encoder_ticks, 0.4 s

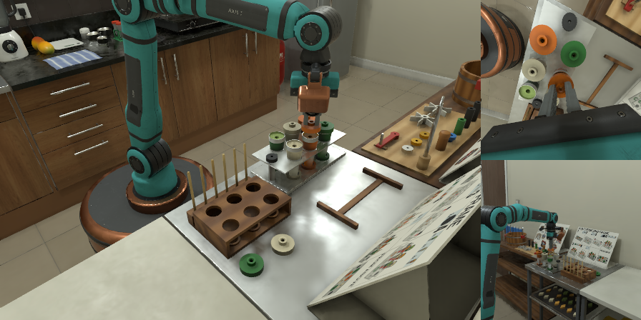R joints 1 7 92 0 81 70, 729 -7 156, 0 0 -100, 94 34 0, 17. Camera 997 -751 570, -46 69 -56, 85 52 -5
2055,2127,3095,2046,2969,2840,17

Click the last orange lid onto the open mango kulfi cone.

2056,2127,3099,2047,2967,2839,0
